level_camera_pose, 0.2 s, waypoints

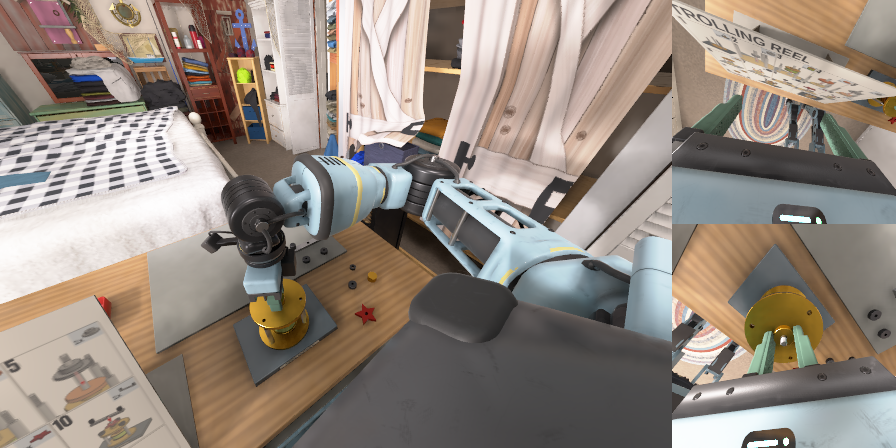R -113 380 247, -1 100 0, -10 0 99, 27. L -426 166 -32, 0 100 0, 75 0 67, 110. Base. Head -42 39. Camera 504, 0 63 78, 100 0 0
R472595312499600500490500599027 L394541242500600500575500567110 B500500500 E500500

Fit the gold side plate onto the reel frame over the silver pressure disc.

R472596312499600501490499599018
